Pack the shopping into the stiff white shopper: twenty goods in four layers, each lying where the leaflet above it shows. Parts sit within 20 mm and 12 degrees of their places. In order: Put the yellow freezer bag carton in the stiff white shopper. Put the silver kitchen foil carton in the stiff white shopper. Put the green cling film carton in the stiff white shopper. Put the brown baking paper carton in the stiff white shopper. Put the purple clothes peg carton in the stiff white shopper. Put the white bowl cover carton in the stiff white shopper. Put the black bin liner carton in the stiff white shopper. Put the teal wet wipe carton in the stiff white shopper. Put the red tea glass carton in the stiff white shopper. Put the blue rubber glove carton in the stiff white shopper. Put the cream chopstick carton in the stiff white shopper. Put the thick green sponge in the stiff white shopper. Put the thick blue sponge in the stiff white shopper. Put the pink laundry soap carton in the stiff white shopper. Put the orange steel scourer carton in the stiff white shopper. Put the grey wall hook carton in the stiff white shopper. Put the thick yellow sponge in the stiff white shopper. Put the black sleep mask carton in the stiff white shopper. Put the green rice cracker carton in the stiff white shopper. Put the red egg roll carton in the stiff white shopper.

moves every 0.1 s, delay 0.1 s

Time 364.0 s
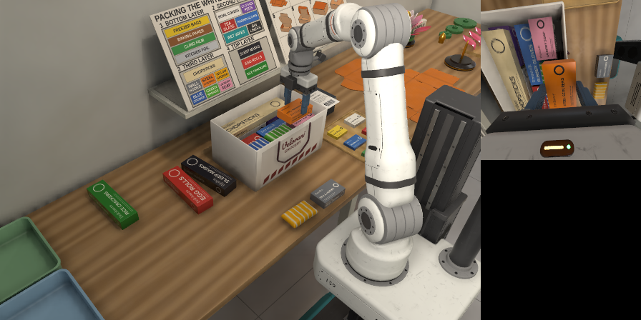C541 R543686535499600499567499426059e571588454

R456506534
R465506527
R477504518
R488501510
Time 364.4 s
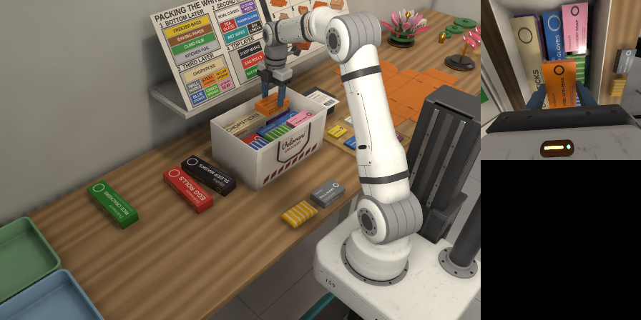C541 R527689547499600498567499426059e562597466

R495500505
hold
hold
hold
R500511500
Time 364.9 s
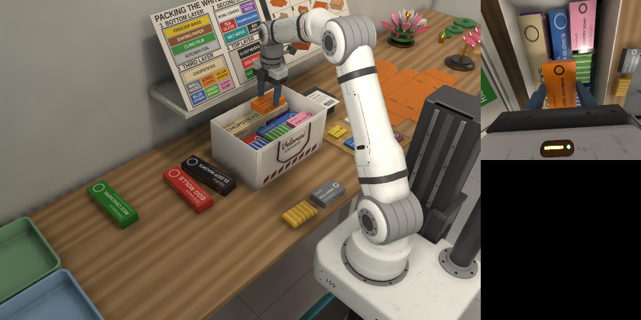C541 R525689549499600499567500426059e560599469

R500525500
R500541500
R501547499
R504540495
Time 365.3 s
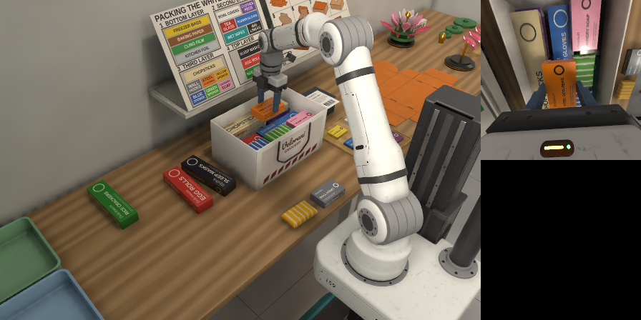C541 R525698549499600499567500426059e559602471

R507525492
R511510487
R514503484
R511500487
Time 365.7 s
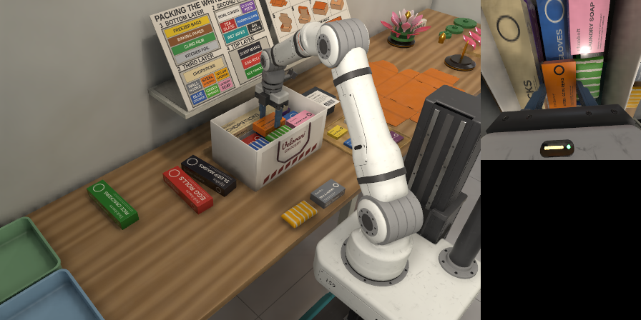C541 R527710546499600499567500426059e559603473

R506499494
R498499502
R494498507
R491497510
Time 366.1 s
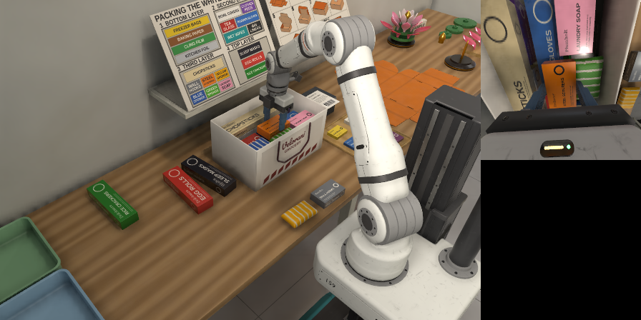C541 R530710543498600499567500426059e560601471

R490499510
R494506506
R499513501
R501512499
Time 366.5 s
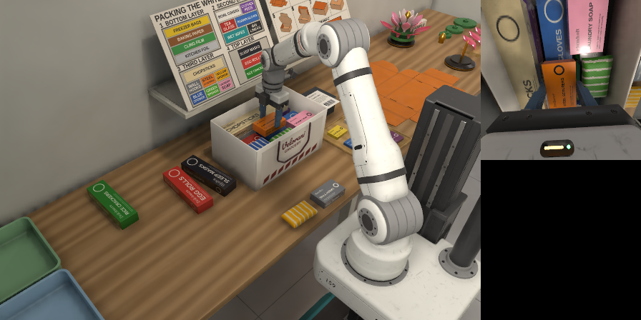C541 R527711546499600499567500426059e558604474

R500507499
hold
R500501500
hold
